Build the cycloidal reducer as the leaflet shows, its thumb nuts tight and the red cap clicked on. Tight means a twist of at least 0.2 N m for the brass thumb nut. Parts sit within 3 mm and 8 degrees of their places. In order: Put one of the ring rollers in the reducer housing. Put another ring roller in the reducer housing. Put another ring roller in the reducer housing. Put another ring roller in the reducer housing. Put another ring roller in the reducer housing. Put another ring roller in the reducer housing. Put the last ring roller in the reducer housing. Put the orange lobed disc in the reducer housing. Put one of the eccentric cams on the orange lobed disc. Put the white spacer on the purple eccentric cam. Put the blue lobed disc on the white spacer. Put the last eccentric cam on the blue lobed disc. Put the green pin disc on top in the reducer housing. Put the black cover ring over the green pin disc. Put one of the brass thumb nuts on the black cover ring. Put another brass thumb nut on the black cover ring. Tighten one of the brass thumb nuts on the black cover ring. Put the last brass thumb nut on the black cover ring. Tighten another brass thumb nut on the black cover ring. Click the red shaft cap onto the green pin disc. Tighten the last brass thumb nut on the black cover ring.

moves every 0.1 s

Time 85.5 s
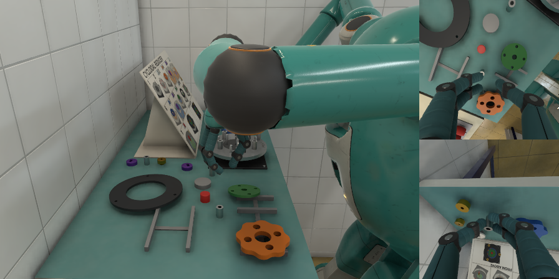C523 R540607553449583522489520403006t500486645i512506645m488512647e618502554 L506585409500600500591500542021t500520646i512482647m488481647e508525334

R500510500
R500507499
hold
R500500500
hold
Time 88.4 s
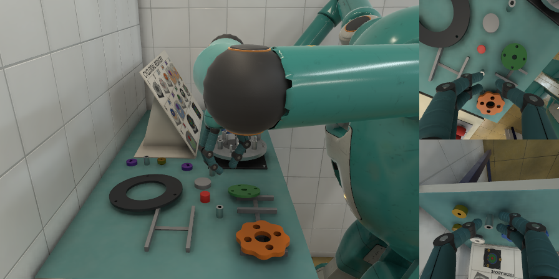C523 R540608553453586519489516402027t500479646i512526648m488520646e616502554 L506585409500600500591500542021t500520646i512482647m488481647e508525334

R500489500i500504501
R500488500i500495499
R500489500i500493499
R500493500i500493499
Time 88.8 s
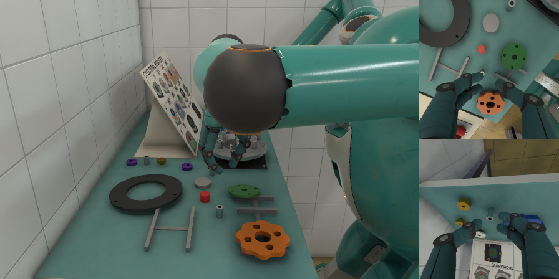C523 R540604553452586519489516402025t500479646i512523647m488520646e619500553 L506585409500600500591500542021t500520646i512482647m488481647e508525334

hold
hold
hold
R499499501496506499500i500499500m500499501
R499498501491513498500
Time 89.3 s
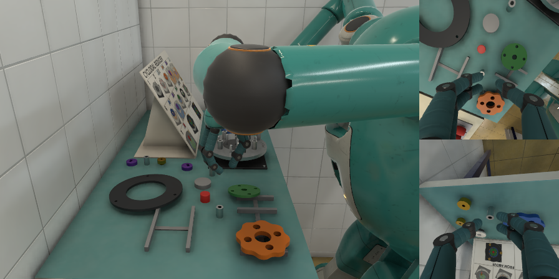C523 R540603553454587519486514402024t500479646i512521647m488520646e619500553 L506585409500600500591500542021t500520646i512482647m488481647e508525334

R498497501486521496500m500499500
R497497502483527495500
R496497501482530494500
R496496501483532493500
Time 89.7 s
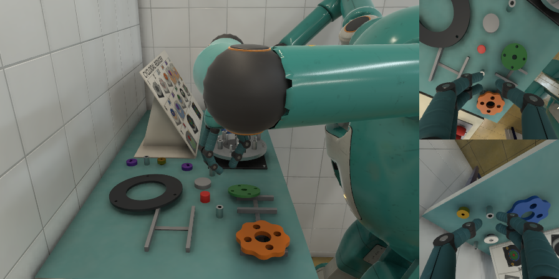C523 R539602554466593513450494414023t500479646i512520647m488519647e617500554 L506585409500600500591500542021t500520646i512482647m488481647e508525334

R496496501484534492500
R497496501485534492500
R497496501487533491500
R497497501489531491500
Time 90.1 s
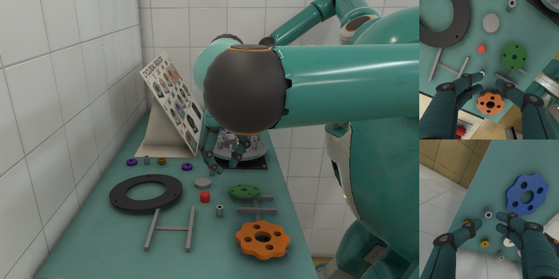C523 R538600554483598504413487452023t500479646i512520647m488519646e611503555 L506585409500600500591500542021t500520646i512482647m488481647e508525334

R497501501492525492500
R498505501495519494500
R499508500497511496500
R500509500
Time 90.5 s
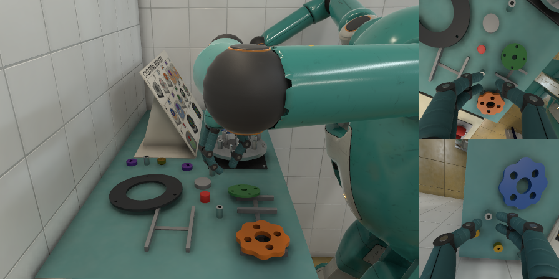C523 R537602554493600499402493481023t500479646i512520647m488519646e606505557 L506585409500600500591500542021t500520646i512482647m488481647e508525334

R500506500
hold
hold
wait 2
R501508501
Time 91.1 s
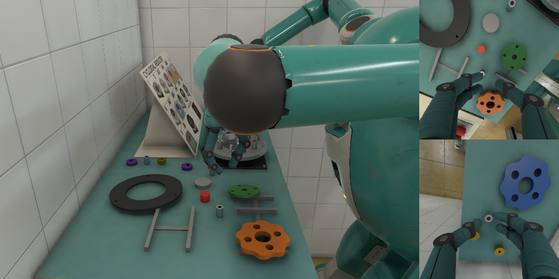C523 R537603554493600499402493481023t500479646i512520647m488519646e605506557 L506585409500600500591500542021t500520646i512482647m488481647e508525334

R502515501
R501516500
R501511500
R501506500
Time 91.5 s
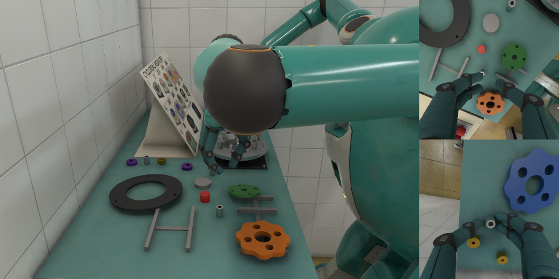C523 R538609554493600499402493481023t500479646i512520647m488519646e603508558 L506585409500600500591500542021t500520646i512482647m488481647e508525334

hold
hold
hold
Rt500505500i500494500m500495500
hold
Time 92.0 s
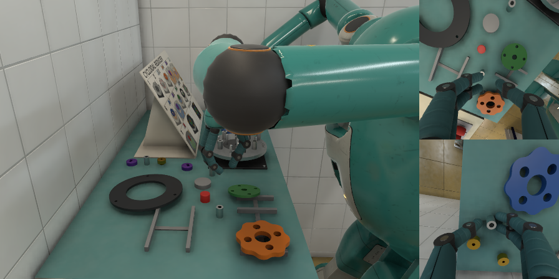C523 R538610554493600499402493481020t500481646i512518647m488517647e603508558 L506585409500600500591500542021t500520646i512482647m488481647e508525334

Rt500505500i500494500
Rt500505500i500494500m500495500
Rt500505500i500494500m500495500
Rt500505500i500494500m500495500
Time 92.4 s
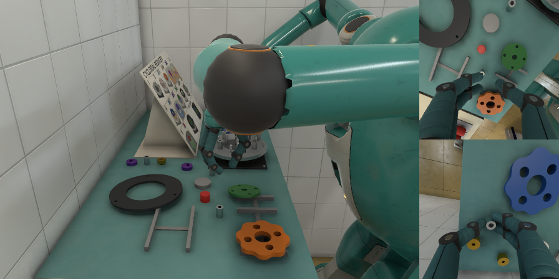C523 R538610554493600499402493481008t500487646i512511647m488512647e603508558 L506585409500600500591500542021t500520646i512482647m488481647e508525334

Rt500505500i500494499m500495500
Rt500502499i500497499m500499499
Rt500505497i500496497m500497498
Rt500508496i500493497m500494497
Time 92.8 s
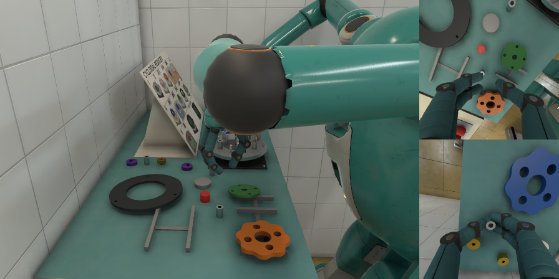C523 R538610554493600499402493481006t500488646i512510647m488511646e603508558 L506585409500600500591500542021t500520646i512482647m488481647e508525334

Rt500509496i500493497
hold
hold
R499490498
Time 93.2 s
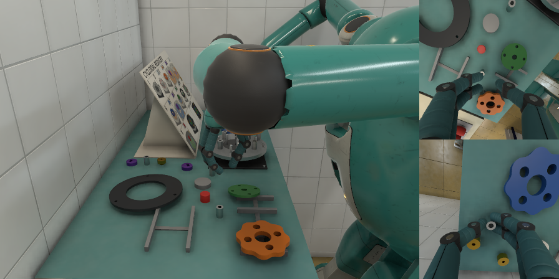C523 R538609554493600499402493481005t500488645i512510647m488511646e603508558 L506585409500600500591500542021t500520646i512482647m488481647e508525334

R498480494
R494476481
R490477467
R486481457
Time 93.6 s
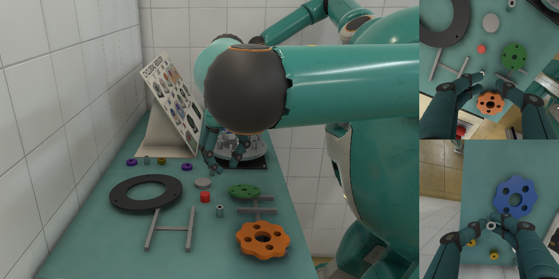C523 R535599544493600499402493481005t500488645i512510647m488511646e604506557 L506585409500600500591500542021t500520646i512482647m488481647e508525334

R485486452
R484489450500501500500
R483490450e469507500
R483489450e465504498
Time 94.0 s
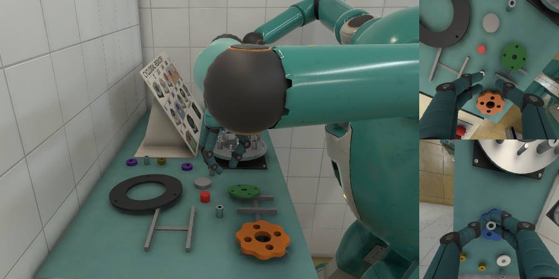C523 R528594522493600499402493482005t500488645i512510647m488511646e594509558 L506585409500600500591500542021t500520646i512482647m488481647e508525334

R483488450e461505496
R485489452
R486491455
R489495461
